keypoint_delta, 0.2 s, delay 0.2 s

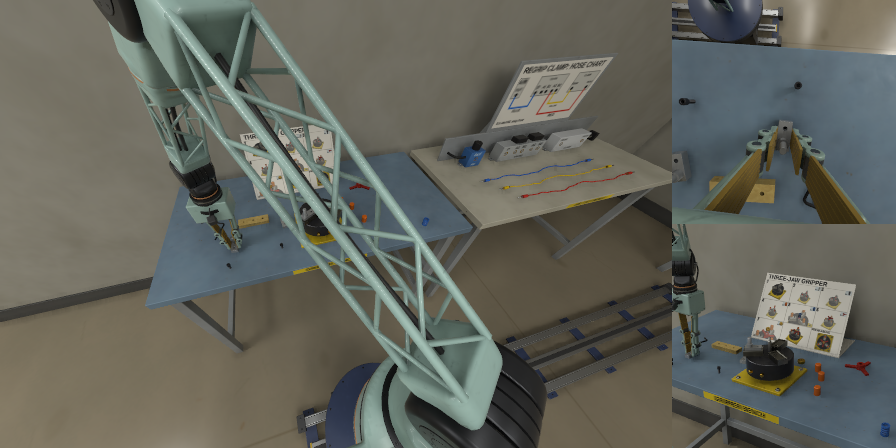R -407 709 540, 0 100 0, -98 0 -20, 25. Camera 745, 0 74 67, 100 0 0

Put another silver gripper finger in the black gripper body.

R539468521475500495524500505
